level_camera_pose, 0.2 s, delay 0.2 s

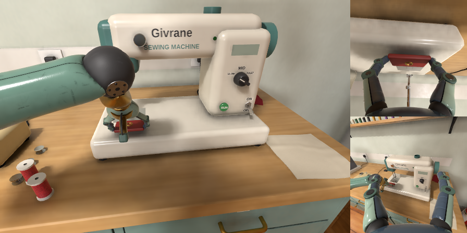R 180 -96 157, -44 10 89, 90 0 44, 83, tips 0 -50 96, 0 49 97. L -100 218 327, -7 86 51, -99 0 -13, 59, tips 0 37 97, 0 -34 97. Camera 298, 0 51 86, 100 0 0
R545476289456510589590500544083t500500500i500500500 L475554332493586551401500487059t500500500i500500500

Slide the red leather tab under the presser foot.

L473554333493586551401500486044t500481499i500527495
